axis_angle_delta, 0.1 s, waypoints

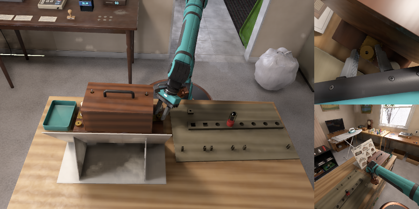R 535 -218 48, 28 -35 -89, -80 -60 -1, 36. Camera 1329 -367 954, -68 11 -72, 11 99 5

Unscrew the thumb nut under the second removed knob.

position: 0.1 0.1 0.0; rotation: -0.01 0.02 -1.00 29.8; gripper: 3.7
